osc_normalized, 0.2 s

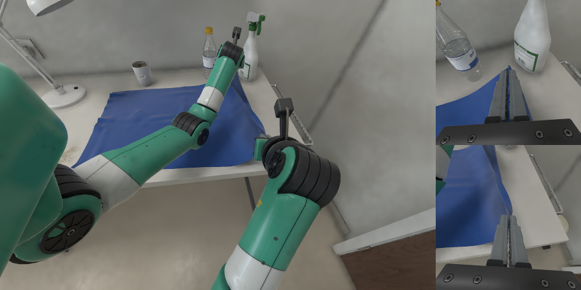R 384 349 228, 22 77 -60, 96 -27 0, 3. L 399 761 225, 26 82 -50, 95 -30 0, 3. Base. Head 80 50. Camera 213 76 558, 11 63 -77, 98 -17 0

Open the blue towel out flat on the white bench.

[0.145, -0.003, -0.195, 0.014, -0.009, -0.049, 0.87, 0.140, -0.002, -0.198, 0.044, -0.015, -0.050, 0.90, 0.000, 0.000, 0.000, 0.000, 0.000]
